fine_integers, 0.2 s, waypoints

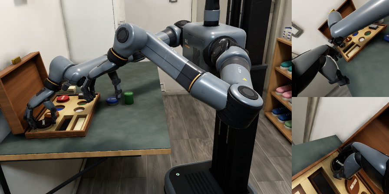R 756 110 838, 0 0 -100, 99 16 0, 50, tips 17 13 124, 26 79 125, 6 80 125, -15 73 121. L 521 217 963, 0 0 -100, -94 35 0, 72, tips 17 -2 124, 28 -91 125, 6 -91 125, -17 -91 121. Base. Camera 535 991 1296, -18 -89 -41, -98 21 -4
75645,10999,83811,-20370,-23902,42,4994,1681,1320,12371,2646,7907,12514,560,8022,12465,-1494,7321,12058,52148,21742,96325,17924,-25763,-57,7190,1666,-241,12379,2758,-9081,12502,560,-9082,12464,-1655,-9113,12111,0,0,0

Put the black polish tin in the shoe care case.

75368,10900,83887,-20378,-23901,38,3571,1681,1420,12371,2646,7807,12514,560,7922,12465,-1529,7302,12055,52139,21720,96334,17926,-25766,-58,7189,1670,-157,12321,2748,-9077,12505,560,-9074,12467,-1703,-9140,12113,1,-4,-1
